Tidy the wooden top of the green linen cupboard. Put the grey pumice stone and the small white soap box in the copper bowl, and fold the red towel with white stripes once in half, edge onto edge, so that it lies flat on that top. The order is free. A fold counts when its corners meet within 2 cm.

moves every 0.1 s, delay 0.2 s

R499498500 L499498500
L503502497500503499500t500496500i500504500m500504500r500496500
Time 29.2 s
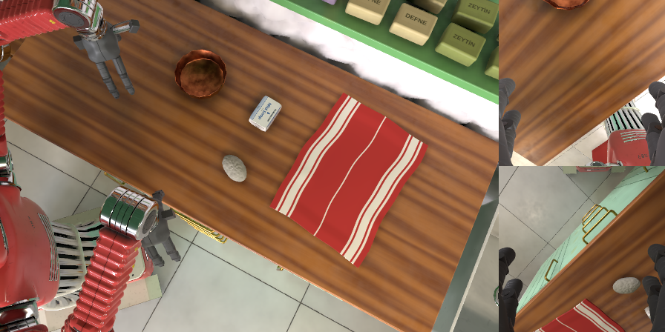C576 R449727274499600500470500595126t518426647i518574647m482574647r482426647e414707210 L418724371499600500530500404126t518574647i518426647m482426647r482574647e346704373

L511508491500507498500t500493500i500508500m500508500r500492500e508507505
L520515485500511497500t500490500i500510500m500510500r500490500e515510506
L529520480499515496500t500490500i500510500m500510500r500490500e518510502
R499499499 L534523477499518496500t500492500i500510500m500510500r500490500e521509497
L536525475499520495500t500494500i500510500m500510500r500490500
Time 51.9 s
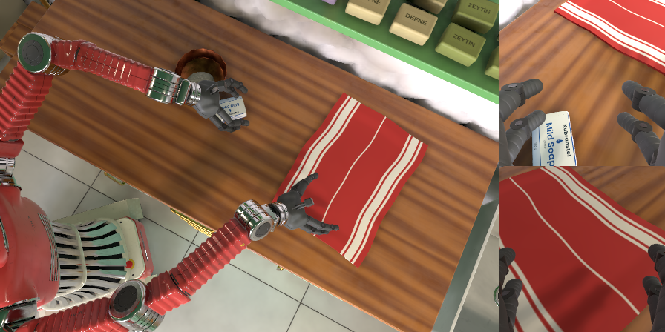C576 R545775294577559526532500405126t518426647i518574647m482574647r482426647e434745231 L492760358574567504506499400078t519547647i518453647m482453646r482547646e370731382

R502508500
R500501500
hold
hold
hold
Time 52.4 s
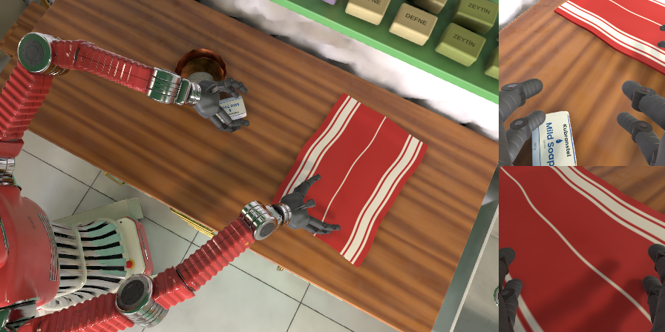C576 R548782295577558526532499405126t518426647i518574647m482574647r482426647e435750233 L492760358574567504506499400078t519547647i518453647m482453646r482547646e370730382

hold
R498497500
R498496500
hold
hold
hold
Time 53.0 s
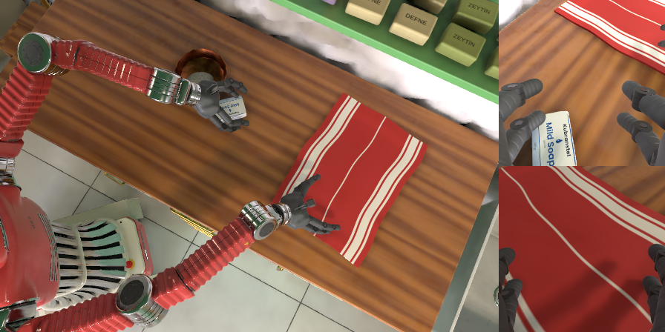C576 R547782295577559526532499405126t518426647i518574647m482574647r482426647e435750233 L491760358574567504506499400078t519547647i518453647m482453646r482547646e370730382

L498501502500498503500
L497504504500497508500
L495508506500495512500
L493511508500494515500
L493512509499494516500
L494512510499493517500
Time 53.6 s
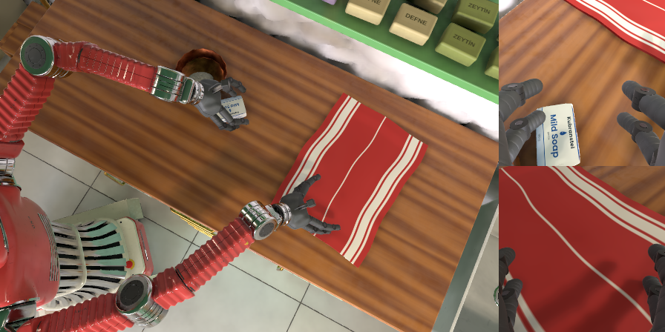C576 R547782295577559526532499405126t518426647i518574647m482574647r482426647e435750233 L490763360566575507511500401078t519547647i518453647m482453646r482547646e373730379

L494512511500493517500
L494513510500493517500
L494511508500494515500
L495509506500495512500
L496505505500497508500
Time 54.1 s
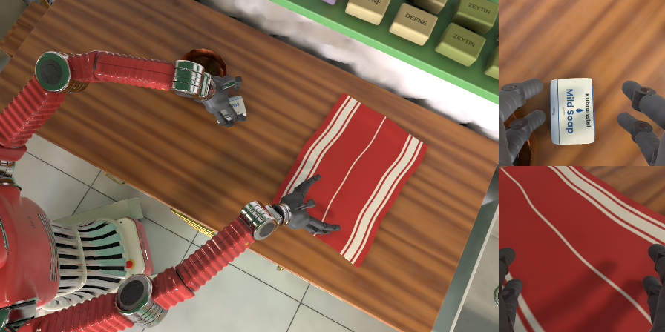C576 R547782295577559526532499405126t518426647i518574647m482574647r482426647e435750233 L486771366538592512522504403078t519547647i518453647m482453646r482547646e383732369

L497502503500498505500
hold
hold
hold
L500507500500500502500
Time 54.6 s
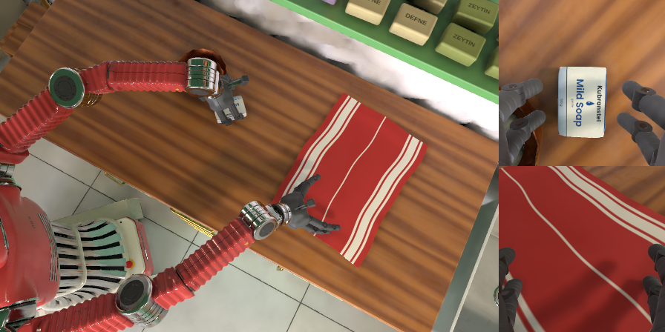C576 R547782295577559526532499405126t518426647i518574647m482574647r482426647e435750233 L485775368524596513527507404078t519547647i518453647m482453646r482547646e389735362

L501515500499500504500
L501518499499500504500
L500514499499500502500
L499511499500500502500
L499510500
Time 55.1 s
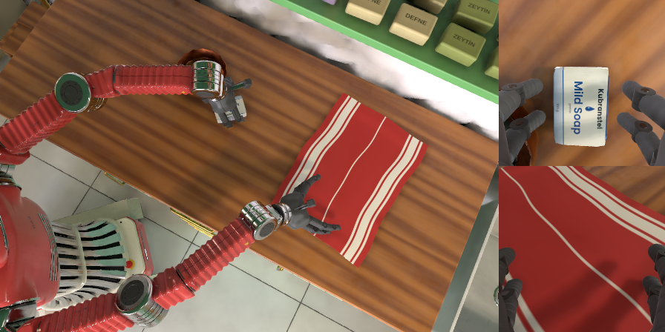C576 R548782295577559526532499405126t518426647i518574647m482574647r482426647e435750233 L485781368520597513526507404078t519547647i518453647m482453646r482547646e392739360

L499506500
hold
L499498500
hold
Lt500498500i500502500m500502500r500498500
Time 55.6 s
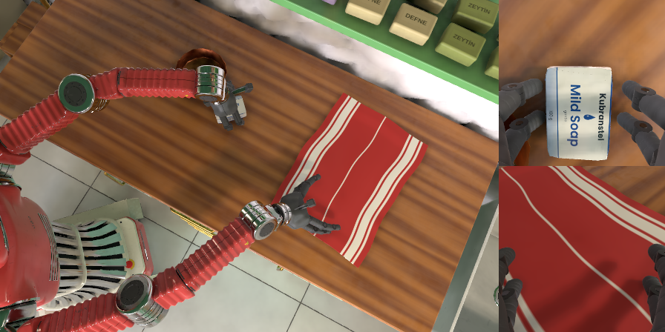C576 R547782295577559526532499405126t518426647i518574647m482574647r482426647e435750233 L485785368518598513526508404078t519547647i518453647m482453646r482547646e392741360

Lt500494500i500505500m500506500r500494500
Lt500491500i500509500m500509500r500491500
Lt500490500i500511500m500511500r500489500
Lt500489500i500511500m500511500r500489500
Lt500498500i500504500m500504500r500496500
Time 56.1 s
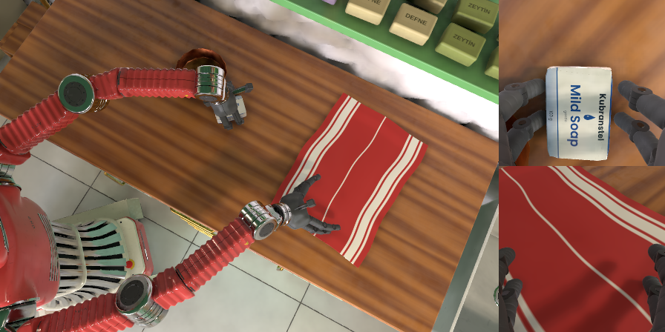C576 R547782295577559526532499405126t518426647i518574647m482574647r482426647e435750233 L485785368518598513526508404065t519540647i518459647m482460646r482540646e392741360

Lt500492498i500513498m500513498r500487498
L499498500t500485496i500523495m500523495r500478495
Lt500483496i500526494m500526494r500474494
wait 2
L498486498500504498500
L496473497501508496500
L495463497501512493500
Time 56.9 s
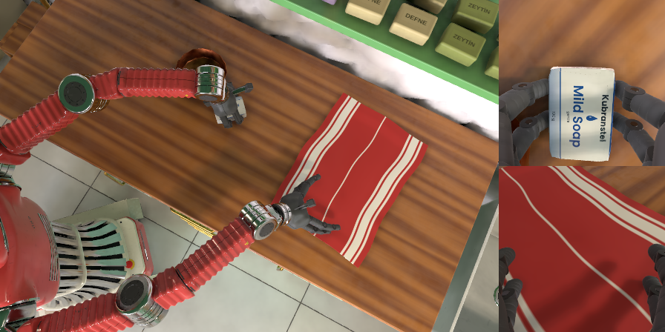C576 R547782295577559526532499405126t518426647i518574647m482574647r482426647e435750233 L485785368518598512525507404056t519536646i518464646m482464646r482536646e392741360

L495460498501515492500
L491463504501518492500e478481519
L487470509500520492500e474488527
L484479515499521492500e473496532
L484486520498522493500e475505532
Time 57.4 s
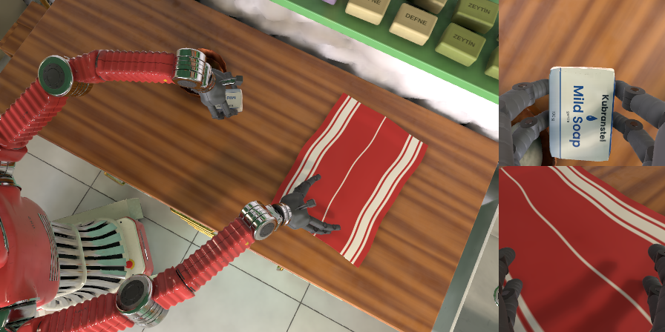C576 R548782295577559526532499405126t518426647i518574647m482574647r482426647e435750233 L482767368534594507499508400056t519536646i518464646m482464646r482536646e383732368

L483492522498522494500e478510530
L482494524498522494500e479513528
L481495525497522494500e481513524
L482496523497522494500
L483495523498522493500
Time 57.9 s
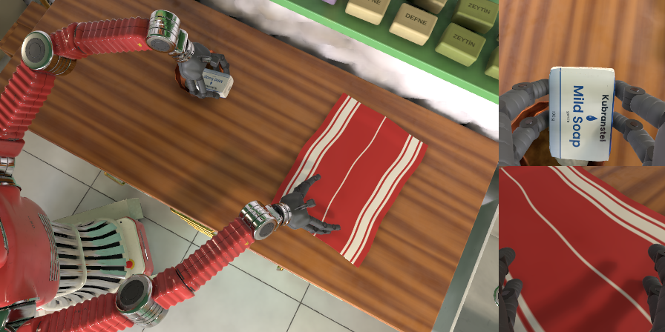C576 R547782295577559526532499405126t518426647i518574647m482574647r482426647e435750233 L474761379545589487460507409056t519536646i518464646m482464646r482536646e370734385

L483495524498522493500
L483496522498522494500
L484500520498521495500
L488504517498517496500
L491508514499513497500
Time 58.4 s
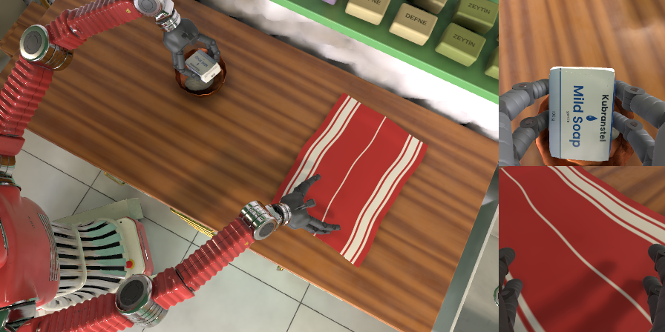C576 R547782295577559526532499405126t518426647i518574647m482574647r482426647e435750233 L465760391545582464427511432056t519536646i518464646m482464646r482536646e364741393

L494513512500510499500
L496517510500508500500
L498518504
L498517500
L498514499
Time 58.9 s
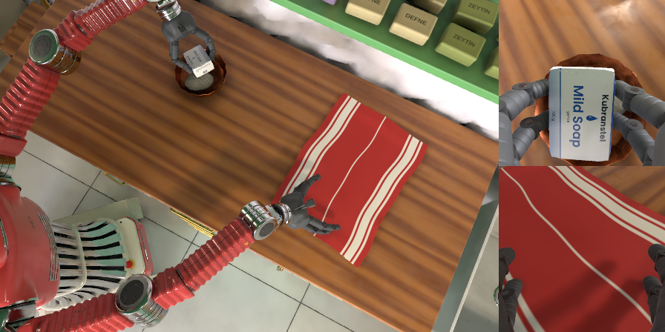C576 R547782295577559526532499405126t518426647i518574647m482574647r482426647e435750233 L461767397539580454415512449056t519536646i518464646m482464646r482536646e367746393

L499512499
L500506499
L499501499
hold
hold
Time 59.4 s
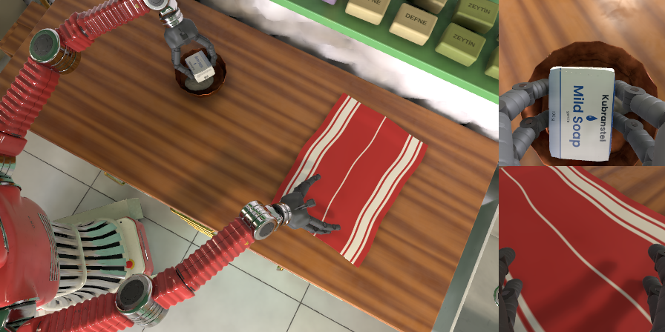C576 R547782295577559526532499405126t518426647i518574647m482574647r482426647e435750233 L461774397539580454415512449056t519536646i518464646m482464646r482536646e365751396

hold
L499500500
L499502501
L499504502
L499504502
L499504502
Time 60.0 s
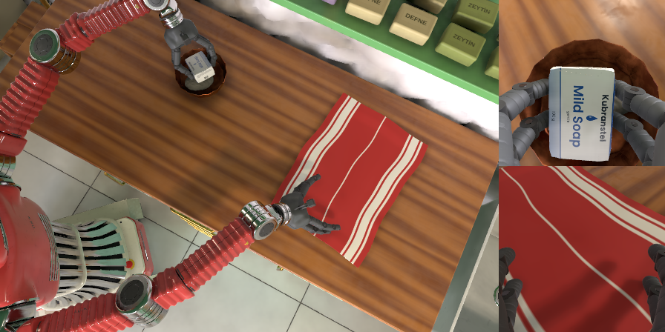C576 R547782295577559526532499405126t518426647i518574647m482574647r482426647e435750233 L461775397539580454415512449056t519536646i518464646m482464646r482536646e365751396

L499498500
hold
hold
hold
hold
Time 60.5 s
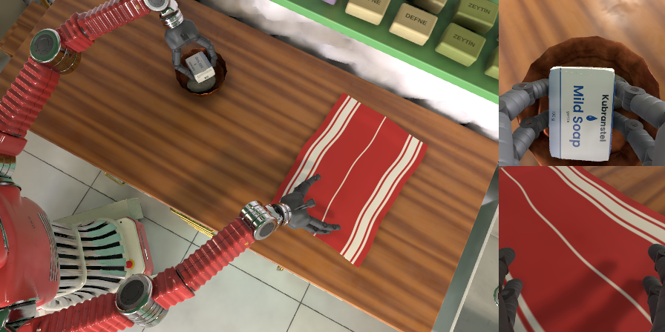C576 R547782295577559526532499405126t518426647i518574647m482574647r482426647e435750233 L461776398539580454415512449056t519536646i518464646m482464646r482536646e364752396

hold
hold
L499498500t500492499i500513498m500513498r500487498
Lt500499500i500501500m500501500r500499500
Lt500501500i500499500m500499500r500501500
hold
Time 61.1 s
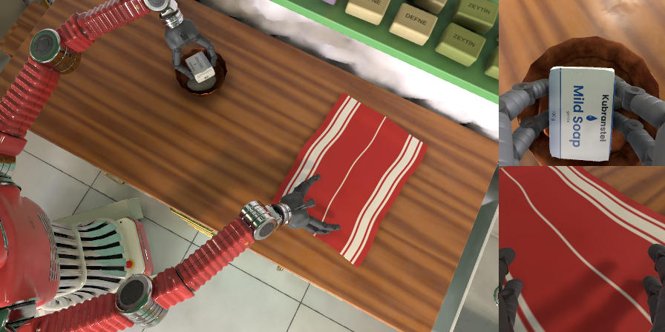C576 R547782295577559526532499405126t518426647i518574647m482574647r482426647e435750233 L461776398539580454415512449058t519537647i518463647m482464647r482537647e364752396

Lt500501500i500499500m500499500r500500499
Lr500501500
Lt500504500i500496500m500496500r500504500
Lt500508500i500492500m500492500r500508500
Lm500493500r500507500
Li500496500r500504500
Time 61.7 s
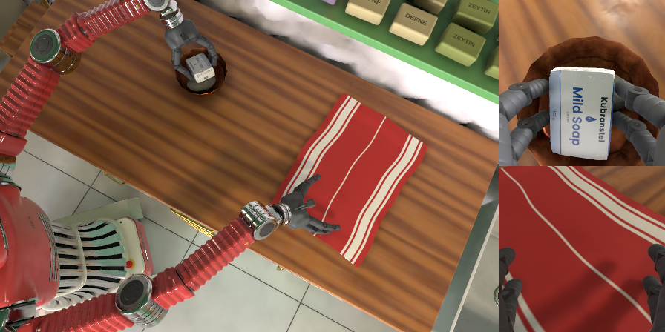C576 R547782295577559526532499405126t518426647i518574647m482574647r482426647e435750233 L461776398539580454415512449065t519540647i518459647m482460647r482541646e364752396

hold
hold
hold
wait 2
L498488501
L496478502
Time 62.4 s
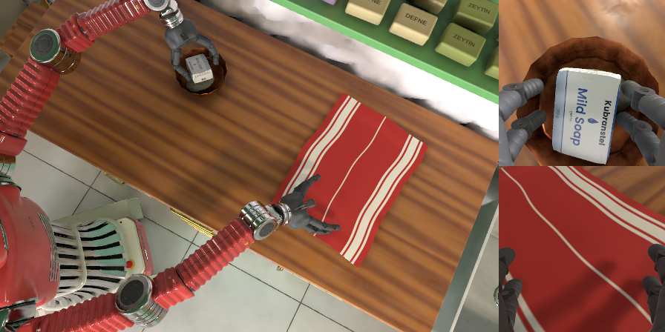C576 R547782295577559526532499405126t518426647i518574647m482574647r482426647e435750233 L461776398539580454415512449076t519546647i518454647m482454647r482546646e365752396

L495471501500498500500
L496469499499495500500
L502469490498490499500
L510472480497485498500
L519482470496482497500
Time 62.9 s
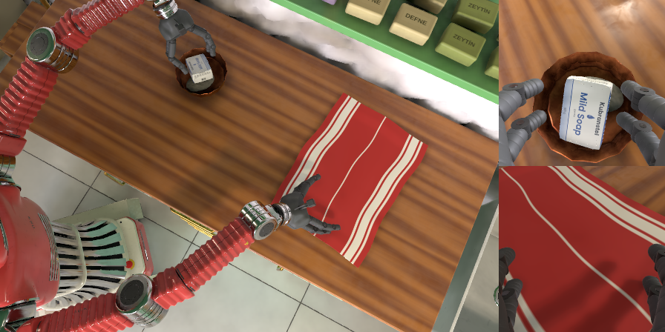C576 R547782295577559526532499405126t518426647i518574647m482574647r482426647e435750233 L460764398542579455418512444076t519546647i518454647m482454647r482546646e365747394

L526494463495480496500
L529500462495480495500e494499503
L531501461495480494500e500497499
L530501459495480494500e505494495
L530503458495479494500
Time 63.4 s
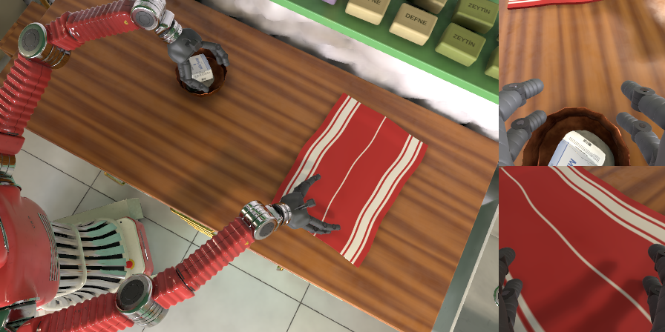C576 R547782295577559526532499405126t518426647i518574647m482574647r482426647e435750233 L474758381560573468443511418076t519546647i518454647m482454647r482546646e361744396

L531502458495479495500
L532502456495479495500
L531502457495480494500
L529503460495481495500
L524502469496484496500e523485470
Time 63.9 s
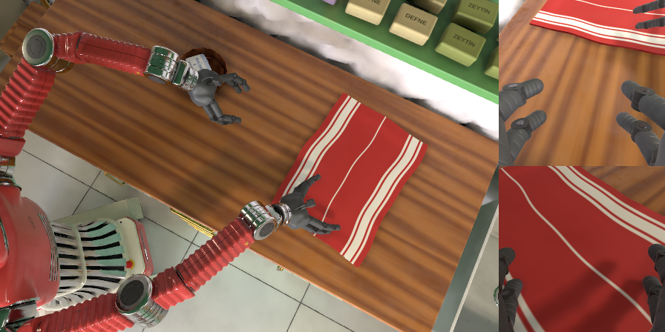C576 R547782295577559526532499405126t518426647i518574647m482574647r482426647e435750233 L492760358576564488480506402076t519546647i518454647m482454647r482546646e367739389

L520501475497487496500
L512499485498491497500
L507499493499495499500
L503498498
L500498499500499499500
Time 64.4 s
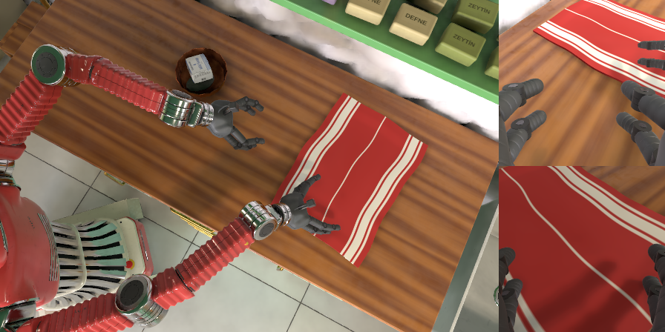C576 R547782295577559526532499405126t518426647i518574647m482574647r482426647e435750233 L503761345580559503504500400076t519546647i518454647m482454647r482546646e378732375

hold
L499498500500500500500
hold
hold
hold
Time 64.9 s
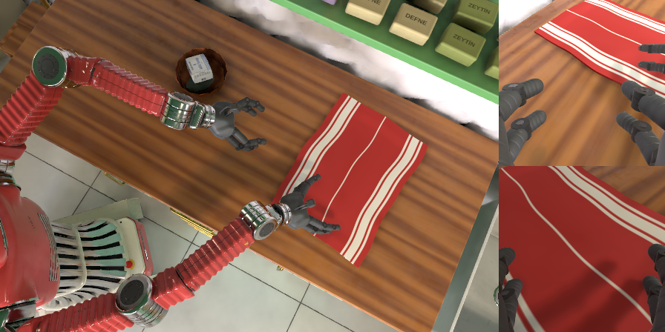C576 R547782295577559526532499405126t518426647i518574647m482574647r482426647e435750233 L503761345581559504505500400076t519546647i518454647m482454647r482546646e379732374

R499501500
R499503500
R500504500
R500504500
R499504500
R499504499
